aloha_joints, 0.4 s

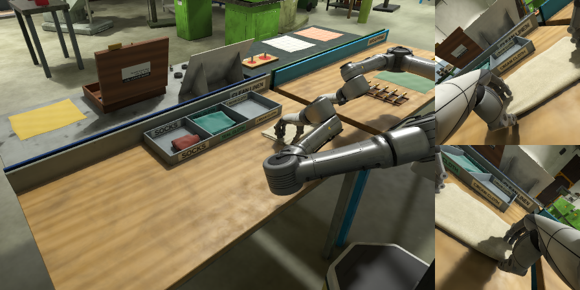R joints 74 45 -67 118 -138 90 -95, 567 -54 33, 11 0 -99, 99 1 11, 44, tips 14 20 134, 25 80 136, 7 81 136, -11 84 132. L joints 49 57 -63 138 25 -91 86, 563 172 31, 11 0 -99, -99 -2 -11, 44, tips 14 -20 134, 26 -82 136, 6 -78 136, -12 -79 132. Torso joints 654. Base. Camera -64 1094 755, 62 -53 -58, -65 -76 -1
[0.853, 0.995, -1.092, 2.401, 0.440, -1.580, 1.494, 0.42, 0.014, -0.020, 0.134, 0.026, -0.082, 0.136, 0.006, -0.078, 0.136, -0.012, -0.079, 0.132, 1.286, 0.777, -1.173, 2.066, -2.417, 1.567, -1.652, 0.43, 0.014, 0.020, 0.134, 0.025, 0.080, 0.136, 0.007, 0.081, 0.136, -0.011, 0.084, 0.132, 0.654, 0.000, 0.000, 0.000]

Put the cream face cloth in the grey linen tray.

[0.862, 0.995, -1.087, 2.406, 0.473, -1.595, 1.492, 0.48, 0.014, -0.018, 0.134, 0.025, -0.083, 0.135, 0.007, -0.084, 0.135, -0.012, -0.084, 0.131, 1.283, 0.780, -1.167, 2.071, -2.400, 1.567, -1.649, 0.48, 0.013, 0.017, 0.134, 0.025, 0.084, 0.135, 0.007, 0.083, 0.136, -0.011, 0.085, 0.132, 0.654, 0.000, 0.000, 0.000]
